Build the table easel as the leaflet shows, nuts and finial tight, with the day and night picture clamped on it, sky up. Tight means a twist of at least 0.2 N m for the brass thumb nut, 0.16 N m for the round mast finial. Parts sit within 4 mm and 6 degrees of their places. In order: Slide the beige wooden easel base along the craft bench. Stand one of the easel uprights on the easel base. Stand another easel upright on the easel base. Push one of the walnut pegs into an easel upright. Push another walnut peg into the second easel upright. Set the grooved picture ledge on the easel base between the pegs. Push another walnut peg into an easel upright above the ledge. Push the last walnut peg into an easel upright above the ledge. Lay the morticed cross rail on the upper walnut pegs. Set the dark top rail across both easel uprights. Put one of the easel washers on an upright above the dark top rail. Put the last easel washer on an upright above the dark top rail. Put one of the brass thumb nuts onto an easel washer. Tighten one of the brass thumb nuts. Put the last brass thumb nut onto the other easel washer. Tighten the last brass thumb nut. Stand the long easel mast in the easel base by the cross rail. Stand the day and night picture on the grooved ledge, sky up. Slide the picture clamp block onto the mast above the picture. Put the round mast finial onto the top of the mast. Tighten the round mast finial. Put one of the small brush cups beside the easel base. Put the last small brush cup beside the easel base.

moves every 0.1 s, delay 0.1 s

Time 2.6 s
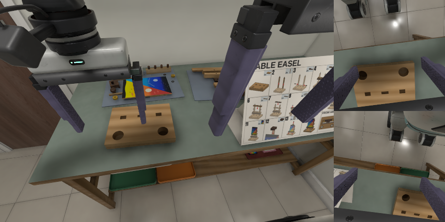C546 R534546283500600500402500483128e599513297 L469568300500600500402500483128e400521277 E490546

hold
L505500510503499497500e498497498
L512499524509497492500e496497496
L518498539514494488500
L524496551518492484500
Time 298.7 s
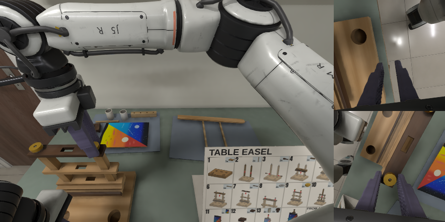C540 R453582304500600500458500591032e527517312 L439628264500600500500500400024e373541234 E480540

R500500500500445500500
R500500500500445500500
R500500500500445500500
R500500500500445500500
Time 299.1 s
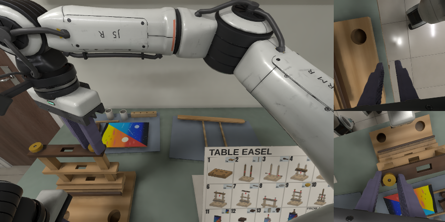C540 R453581304500600500405500530032e527520313 L439628264500600500500500400024e373541234 E480540

R499500500500446500500
R500500500500446500500
R500500500500445500500
R500500500501445500500
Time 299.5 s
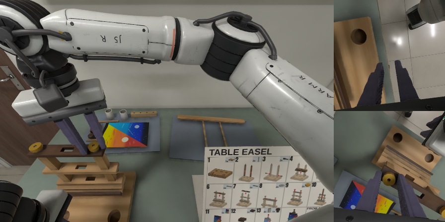C540 R453581304500600500414500450032e527524314 L439628264500600500500500400024e373541234 E480540

R500501499501449500488
R500500499500468500500
R500500500500489499500
hold
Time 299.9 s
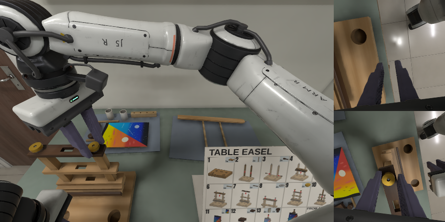C540 R453581304499600500466500406032e526527315 L439628264500600500500500400024e373541234 E480540

hold
hold
R500500500500500500495
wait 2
R500500500500523500500e502494499
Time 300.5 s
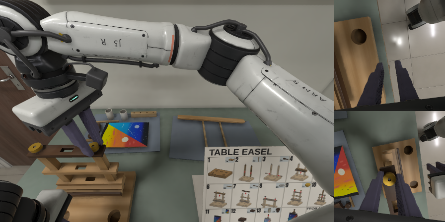C540 R453581304500600500467500406025e526527314 L439628264500600500500500400024e373541234 E480540

R500500501500547500500
R500500501500555500500
R500500500500555500500
R500500500500554500500
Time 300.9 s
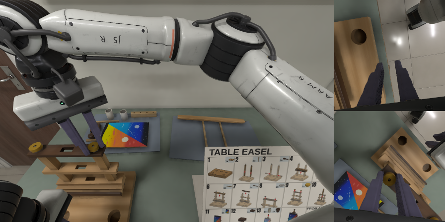C540 R453581304500600500416500446025e526524314 L439628264500600500500500400024e373541234 E480540

R500500500500554500500
R500500501500555500500
R500500500500555500500
R500500500500555500500e501489497
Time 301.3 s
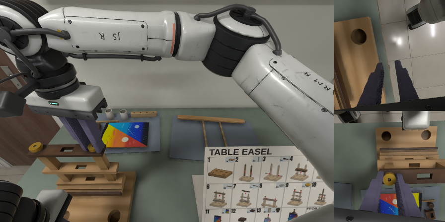C540 R453581304500600500403500526025e527521313 L439628264500600500500500400024e373541234 E480540

R500500500500555500500
R501500500500555500500
R500500500500555500500
R500500500500555500500
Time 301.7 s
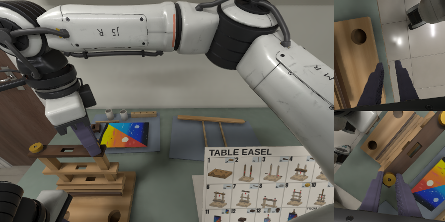C540 R453582304500600500454500589025e527517312 L439628264500600500501500400024e373541234 E480540

R500500499500555500500
R501500499500555500500
R501500500500555500500e502487494
R500500500500555500500
